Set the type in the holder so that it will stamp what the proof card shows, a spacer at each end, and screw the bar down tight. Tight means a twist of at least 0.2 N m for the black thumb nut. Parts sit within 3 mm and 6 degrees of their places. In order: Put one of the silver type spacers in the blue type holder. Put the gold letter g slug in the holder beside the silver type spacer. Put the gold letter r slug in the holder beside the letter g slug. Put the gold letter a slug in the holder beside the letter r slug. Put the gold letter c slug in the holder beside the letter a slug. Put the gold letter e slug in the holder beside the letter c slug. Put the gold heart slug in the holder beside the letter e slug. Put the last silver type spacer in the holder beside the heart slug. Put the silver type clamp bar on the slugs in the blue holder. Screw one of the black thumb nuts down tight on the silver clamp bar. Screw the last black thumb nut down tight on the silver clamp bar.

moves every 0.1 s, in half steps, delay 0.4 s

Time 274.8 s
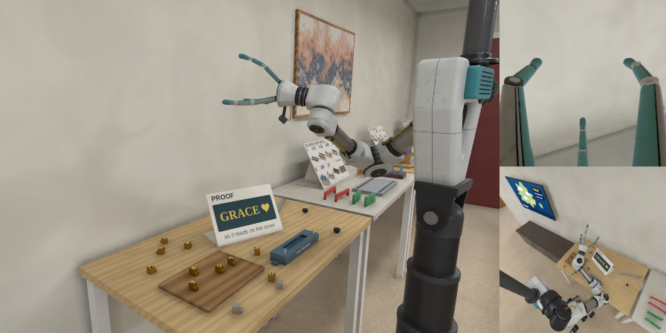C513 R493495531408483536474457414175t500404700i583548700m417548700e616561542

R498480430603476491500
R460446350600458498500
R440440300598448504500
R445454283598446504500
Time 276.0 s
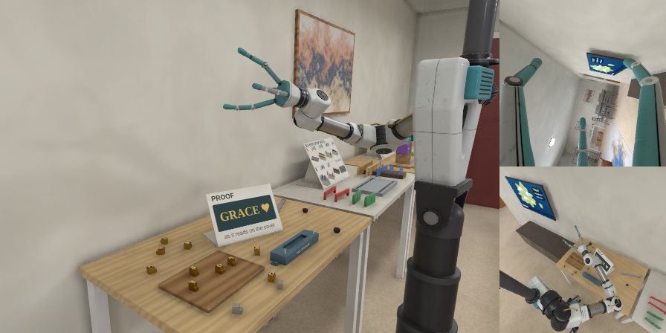C513 R494494488416482449501594466175t500404700i583548700m417548700e630543560

R502582473585474487500e439428496
R503578493581478486500e445426497
R504572510580482485500e447428493
R503562525576484484500e448430489
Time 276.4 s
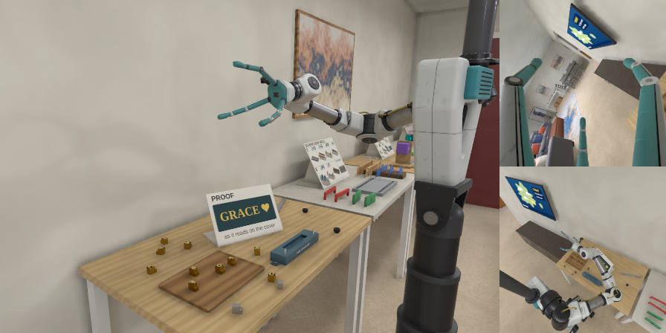C513 R494509470429518432507598520175t500404700i583548700m417548700e616532561

R504552536571486484500e451432487
R505542545568488482500e458434487
R507532552563492485500e464438487
R508522553558494485500e469444487
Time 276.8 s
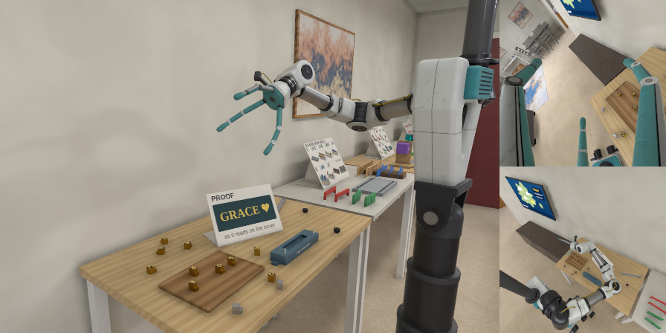C513 R495525470440554441508578563175t500404700i583548700m417548700e607521560

R508514555554496485500e471448486
R508506553547498485500e472452484
R507502551543498485500e476454486
R510496545540500486500e479458487
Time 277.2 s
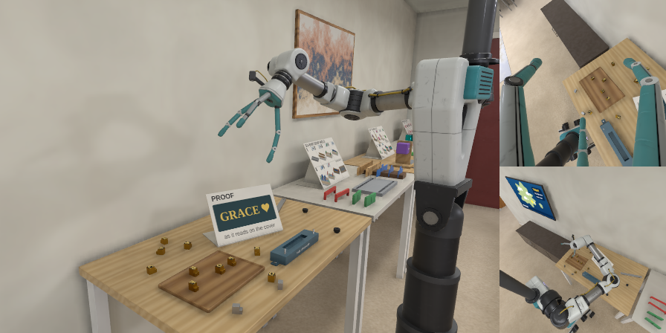C513 R496534480449577462508548587175t500404700i583548700m417548700e599510558

R509494541535500488500e480462490
R509490536530500491500e489468491
R508492529525502491500e488474493
R507490525520502493500e490478492
